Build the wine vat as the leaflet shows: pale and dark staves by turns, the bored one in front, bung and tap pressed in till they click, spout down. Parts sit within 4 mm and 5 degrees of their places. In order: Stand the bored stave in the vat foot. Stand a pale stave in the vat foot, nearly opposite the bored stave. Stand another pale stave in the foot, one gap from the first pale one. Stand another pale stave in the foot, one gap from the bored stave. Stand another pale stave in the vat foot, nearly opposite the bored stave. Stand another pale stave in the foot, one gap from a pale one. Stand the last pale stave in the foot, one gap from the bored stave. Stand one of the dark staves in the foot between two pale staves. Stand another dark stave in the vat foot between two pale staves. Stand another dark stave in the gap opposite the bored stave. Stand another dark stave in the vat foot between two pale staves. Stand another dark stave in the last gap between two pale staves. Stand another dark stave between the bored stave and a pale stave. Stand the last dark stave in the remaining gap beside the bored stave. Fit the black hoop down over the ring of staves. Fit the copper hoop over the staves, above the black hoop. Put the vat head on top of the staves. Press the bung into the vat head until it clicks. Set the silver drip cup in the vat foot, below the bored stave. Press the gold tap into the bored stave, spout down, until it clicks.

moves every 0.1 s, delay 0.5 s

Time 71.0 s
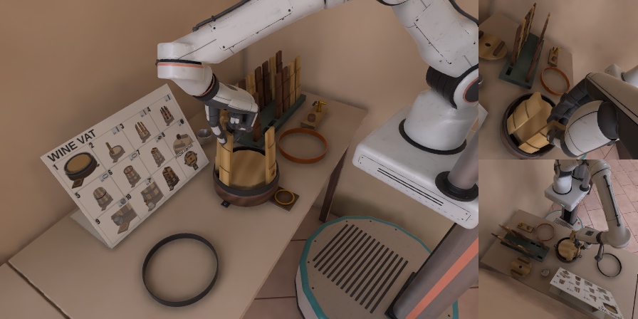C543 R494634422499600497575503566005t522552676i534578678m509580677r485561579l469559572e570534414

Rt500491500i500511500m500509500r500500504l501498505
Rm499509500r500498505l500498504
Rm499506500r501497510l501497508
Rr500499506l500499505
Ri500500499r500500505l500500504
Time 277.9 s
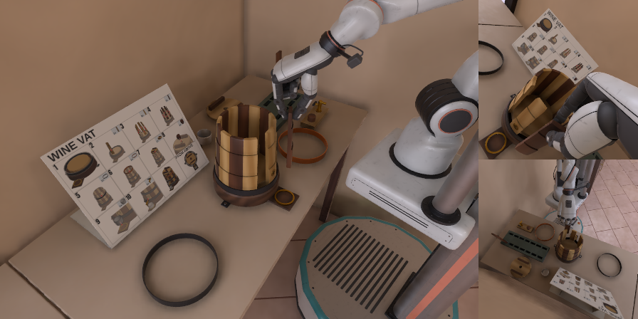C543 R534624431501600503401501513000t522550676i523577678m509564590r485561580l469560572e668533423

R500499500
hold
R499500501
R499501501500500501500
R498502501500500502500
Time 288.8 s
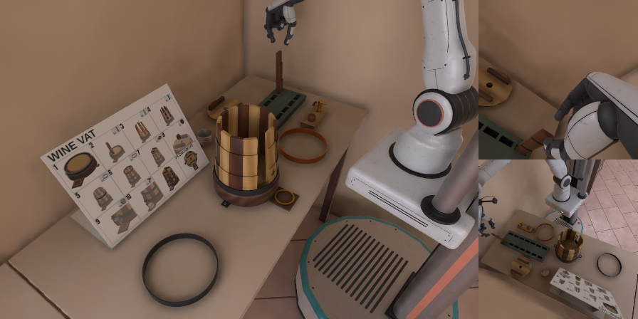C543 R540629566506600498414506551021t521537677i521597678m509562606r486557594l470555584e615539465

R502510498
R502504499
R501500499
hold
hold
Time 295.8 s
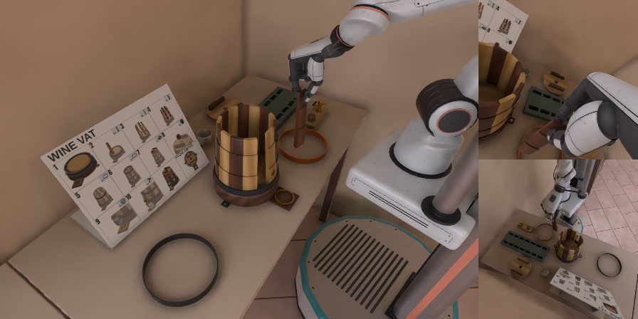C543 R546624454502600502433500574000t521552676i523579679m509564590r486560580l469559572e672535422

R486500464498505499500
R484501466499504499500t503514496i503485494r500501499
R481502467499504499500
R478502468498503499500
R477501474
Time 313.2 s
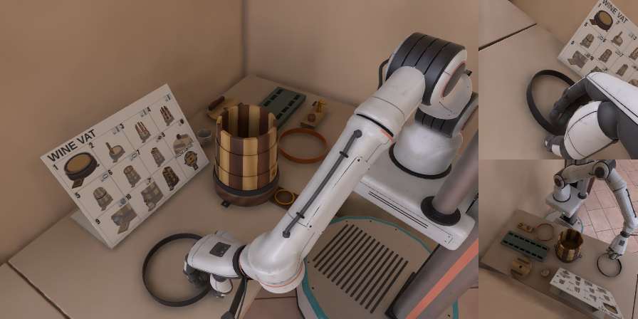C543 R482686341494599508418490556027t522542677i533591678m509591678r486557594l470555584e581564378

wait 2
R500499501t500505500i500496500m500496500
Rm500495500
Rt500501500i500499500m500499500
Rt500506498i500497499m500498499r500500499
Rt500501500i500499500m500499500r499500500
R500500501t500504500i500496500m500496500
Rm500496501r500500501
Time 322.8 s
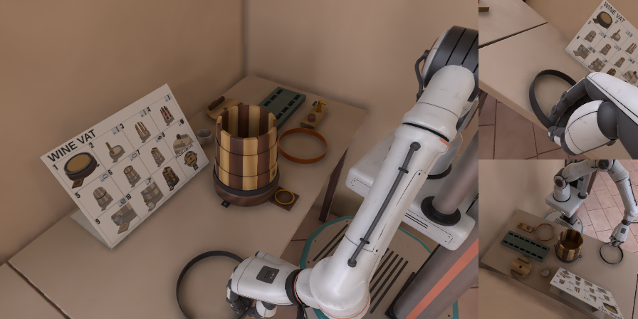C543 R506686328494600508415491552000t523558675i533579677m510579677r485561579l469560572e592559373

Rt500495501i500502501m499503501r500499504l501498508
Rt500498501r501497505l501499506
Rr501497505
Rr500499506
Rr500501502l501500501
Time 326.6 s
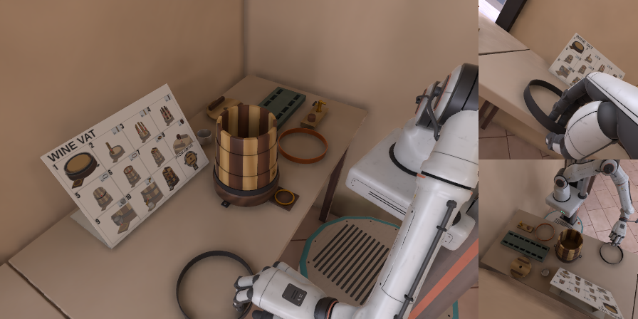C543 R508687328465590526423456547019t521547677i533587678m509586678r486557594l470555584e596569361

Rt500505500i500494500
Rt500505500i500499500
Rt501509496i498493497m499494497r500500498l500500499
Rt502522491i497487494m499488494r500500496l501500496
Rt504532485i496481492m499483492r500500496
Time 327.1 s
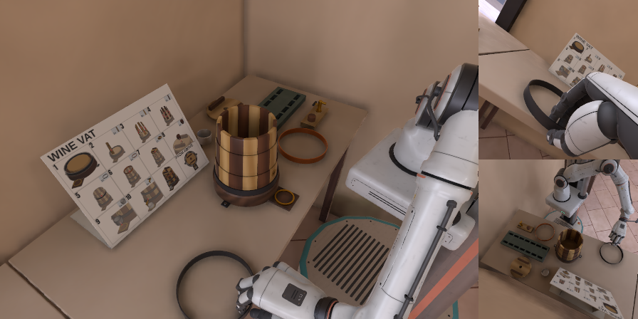C543 R508687328465590527423456547005t522553677i534579679m509579678r486557594l470556585e596569361

Rt504533486r500500496l501501496
Rr500500496l501501496
Rr500500496
Rr500501496l500501497
Rr500501496l500501497
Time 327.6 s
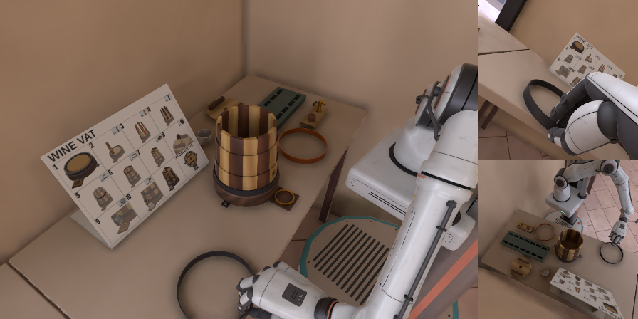C543 R508688328465590526423456547000t521556676i534576678m509577677r486557591l470556582e596569361

hold
Rr499501496l500501497
R501498501501500501500
R501497500501500503500
R501496500502500504500r500502498l500501498
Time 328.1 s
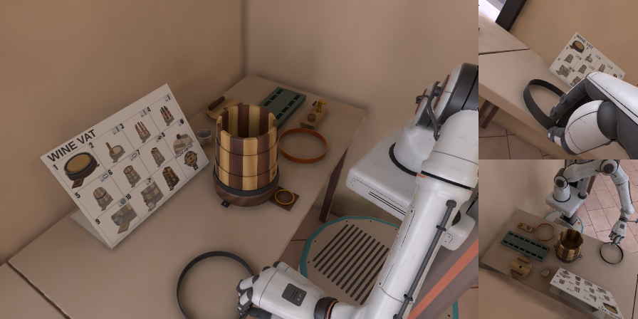C543 R508688328465590526423457547000t522557676i534575678m510577677r486557585l470557577e596569362

R501495500503500505500
R501495500504500506500
R502496500504500506500t504532486r499502499
R502497501503500505500
R501497501502500504500
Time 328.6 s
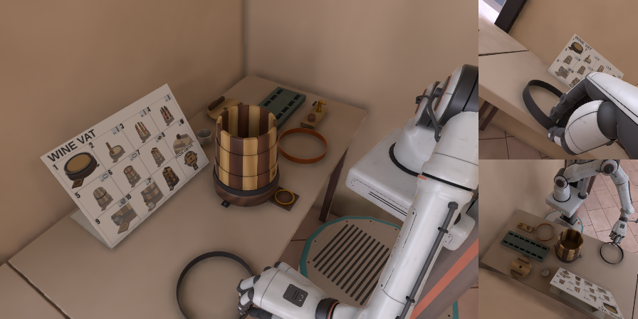C543 R508687328463589527424455547000t522556676i534575678m510577678r486558581l469559573e596569361

hold
hold
hold
R500498501501500501500
hold
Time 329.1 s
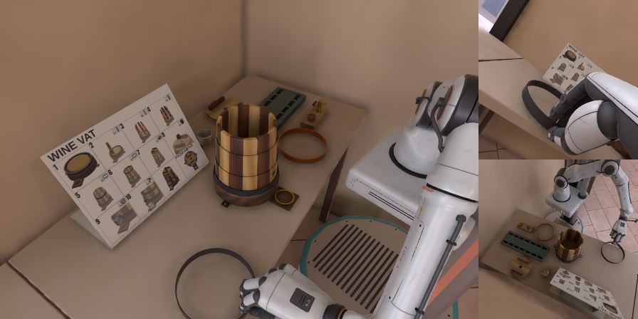C543 R508685328456584532428446544000t522557676i534575678m510577678r485561579l469559572e598572359

hold
hold
R500496502
R501492502
R501488502
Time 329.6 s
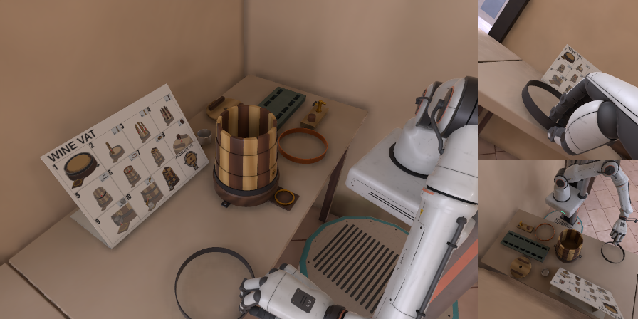C543 R508685328455583533429445543000t522557676i534575678m510577678r485561579l469559572e598573358

R501485502
R501482504500501500500
R501480505
R502476505500502500500
R502473506500502500500
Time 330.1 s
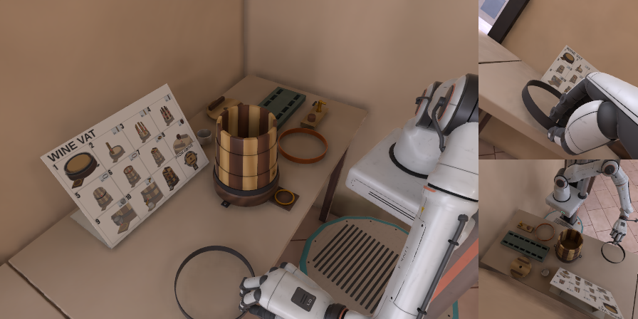C543 R508683328455583533429445543000t522557676i534576678m510577678r485561579l469559572e598572359

R503472506
R504473506500501500500
R503472506500502500500t505532486m497484491
R501471506500502500500
R501476506500502500500
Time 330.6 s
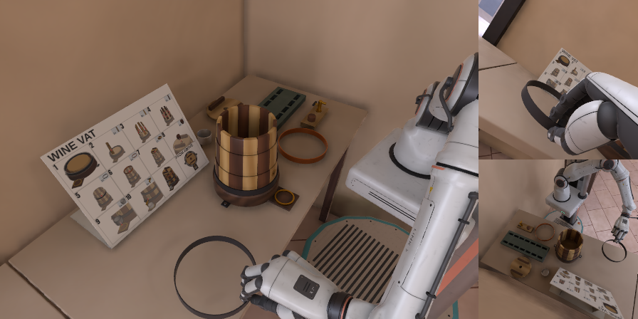C543 R509672330457584533429446545000t522557676i535576678m510577678r485561579l469559572e600565363

R501487504
hold
R500499501
hold
hold
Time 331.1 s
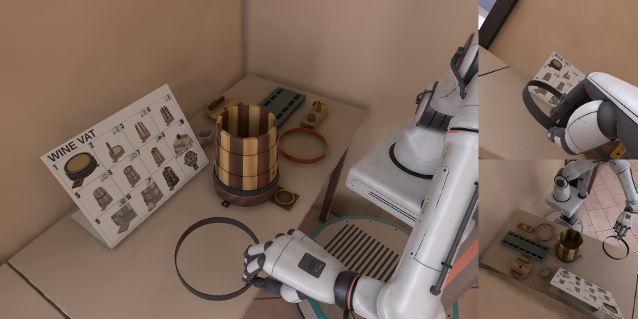C543 R510658332459585533429447547000t522557676i534576678m508577678r485561579l469559572e603556369

R499496502
R497494504501502501500
R495491507500503500500
R494489508500504500500
R492486509500504501500
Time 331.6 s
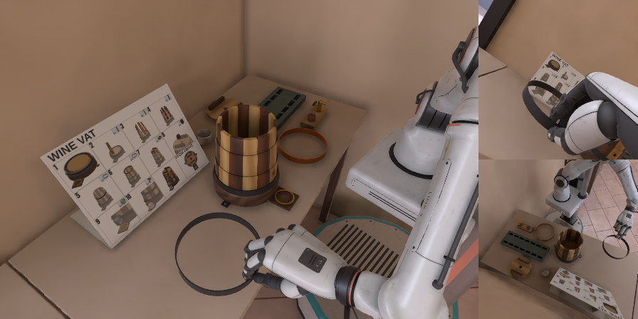C543 R510656333459585534430447548000t521557676i534576678m508577678r485561579l469559572e604554371

R490485511500505501500
R489482515500506500500
R488480516500507500500
R487477517500508501500
R488477516501508501500
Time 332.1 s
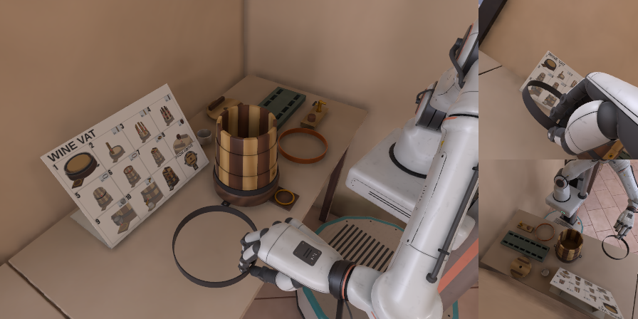C543 R508652336461585535432448551000t521557676i534576678m508577678r485561579l469559572e603553372

R489478517501507500500i495482492
R491479517501506500500
R494479519501506501500
R496478519500506501500
R498478520500505501500
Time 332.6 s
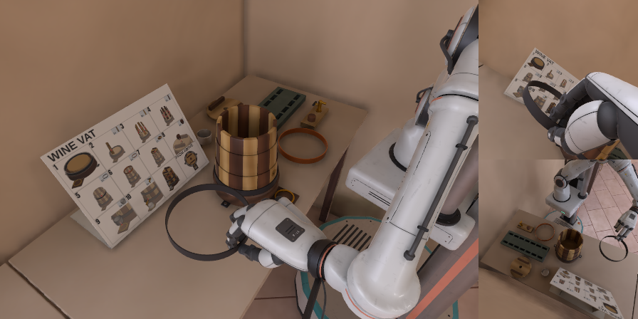C543 R501642344466586539439449560000t521557676i534576678m508577678r485561579l469559572e600552376

R500478521501505501500
R501478520501504501500
R501478521501504501500
R502481522501504501500
R504484523502504500500
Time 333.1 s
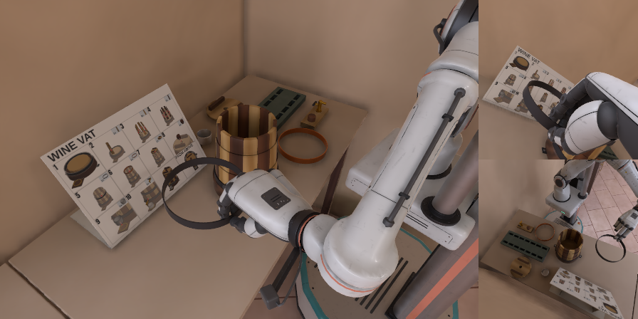C543 R498631353472586542445450567000t521557676i534576678m508577678r485561579l469559572e599549380

R505486523501504500500
R505488523501503501500
R508492524501502501500
R511495525501502500500
R512496527
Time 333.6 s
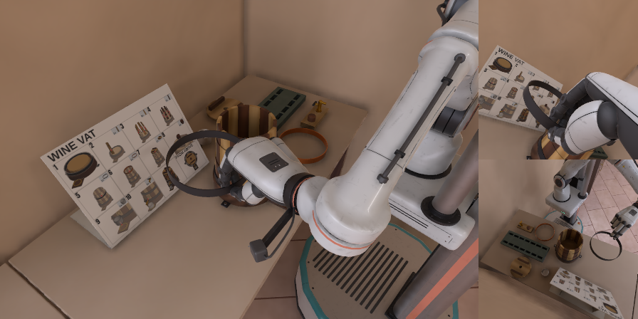C543 R498621365474586544451449571000t521557676i534576678m508577678r485561579l469559572e601544388

R512498527
R512498527501501500500
R513498527
R512498526
R513499526501501501500
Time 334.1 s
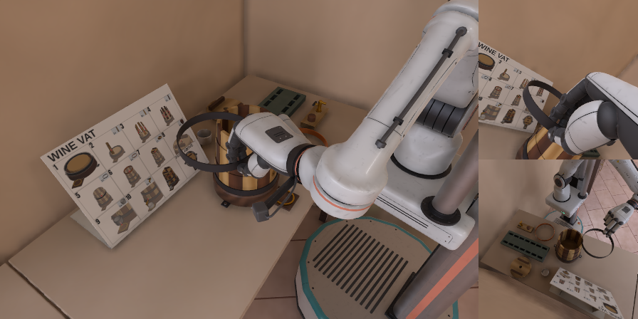C543 R502617378477586545454450573000t521557676i534576678m508577678r485561579l469559572e605538395

R513500526501502500500
R513501526
R512501526
R512500526
R511499523501501501500
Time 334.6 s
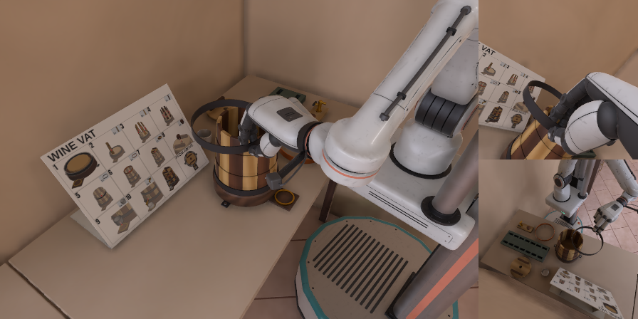C543 R509616392477586545454450573000t521557676i534576678m508577678r485561579l469559572e612533405

R510500519
R508503515501501500500
R505506511
R503507506
R502506502
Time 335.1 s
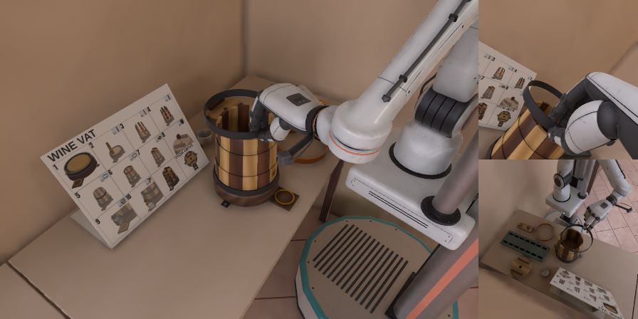C543 R515617406478586545455450574000t521557676i534576678m508577678r485561579l469559572e619529413

Rt505531487i495481492
hold
hold
hold
hold
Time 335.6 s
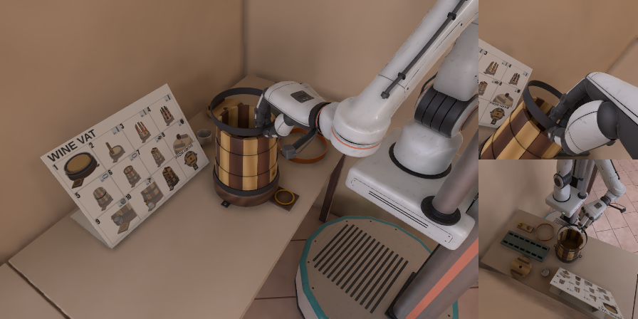C543 R518620412478586545455450574000t521557676i534576678m508577678r485561579l469559572e622529416

R500499501500500500500
R500499502499500499500
R500499503498500499500
R500498503497500499500
R501499503496500498500
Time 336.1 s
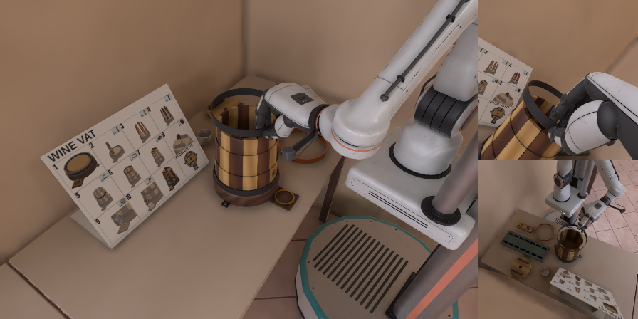C543 R518621412478586546455450574000t521557676i533576678m508577678r485561579l469559572e622529416

R500499503495500497500
R500499504495500497500
R499499504495500497500
R499500503495500497500
R499500503495500498500
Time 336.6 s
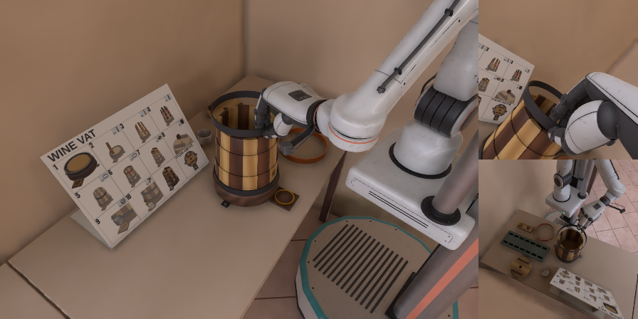C543 R517621412481589542454454576000t521557676i533576678m508577678r485561579l469559572e623528417

R500500504495500498500
R501500504495500497500
R501500504495500498500
R500500503496500499500
R500500503497500499500
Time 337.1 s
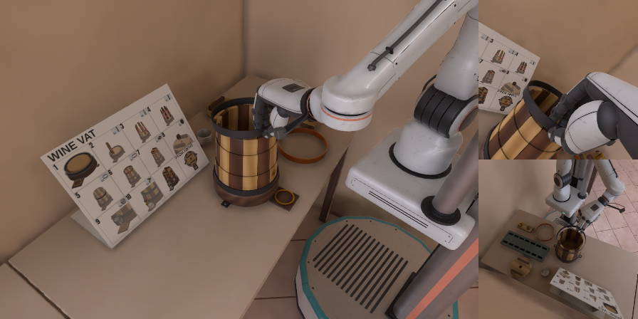C543 R517622413487594532452466581000t521557676i533576678m508577678r485561579l469559572e625528420

R500500502498500499500
R500499502499500499500
R500499502499500499500
hold
hold
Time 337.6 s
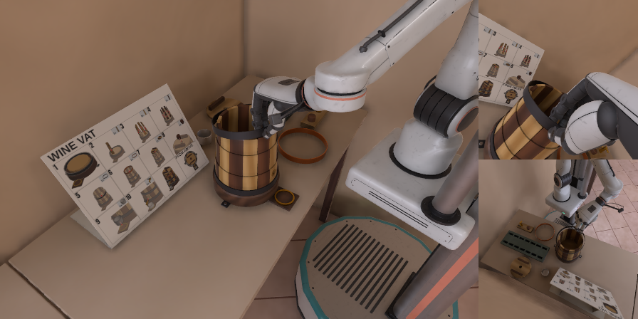C543 R517624415492597523450476583000t521557676i533576678m508577678r485561579l469559572e627528422

hold
hold
R501499500
R502499500
hold
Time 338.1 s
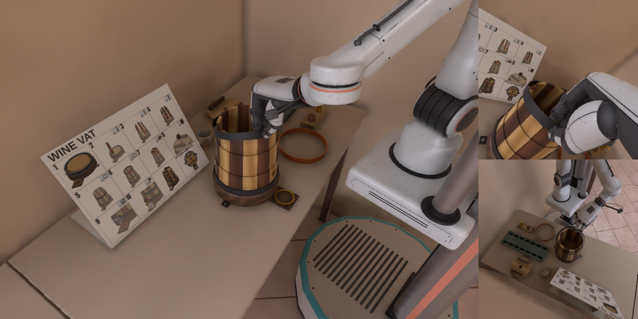C543 R517624415494598520450480584000t521557676i533576678m508577678r485561579l469559572e628527422

hold
hold
hold
R500500501i495480491
R500502501500500500500
R500502500499500500500
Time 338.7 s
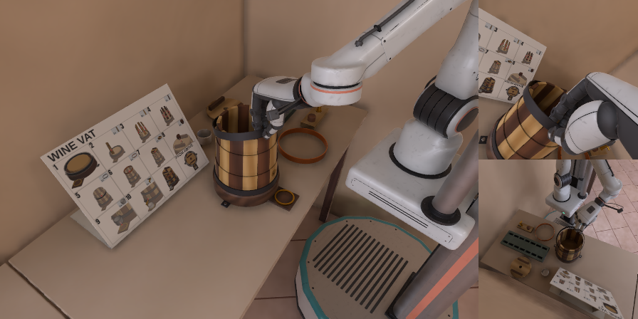C543 R517624415494598520450480584000t521557676i533576678m508577678r485561579l469559572e628527422

R501501500
R501501501
R500501501
R500501501500500500500
hold
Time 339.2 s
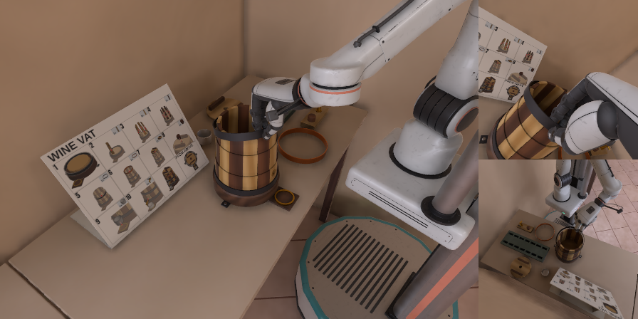C543 R517625415494598519450480584000t521557676i532576678m508577678r485561579l469559572e627528422

R501499501
hold
hold
hold
hold
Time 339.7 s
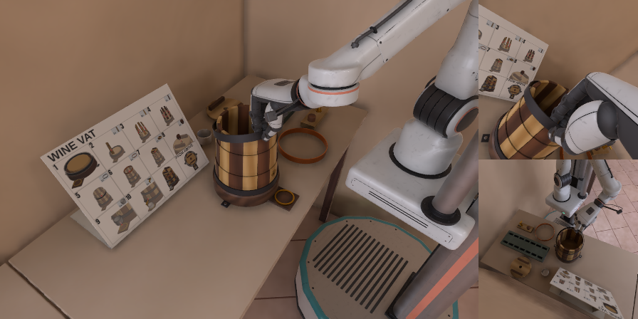C543 R516626415495598518450482584000t521557676i531576678m508577678r485561579l469559572e627528422

hold
R501499500
R502499499
R502498499t505530487m500485492
R502498499
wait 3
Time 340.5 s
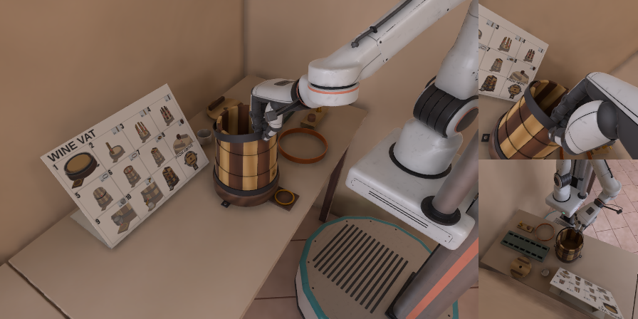C543 R516626415495598518450482584000t521557676i531576678m508577678r485561579l469559572e627528422

R501499501499500500500t502515494i499490496m499492496
Rt500499500i500499500m500499500
Ri500501500m500501500
Rt500499500i499502500m500502500
Rt500499500i499501499m500502499
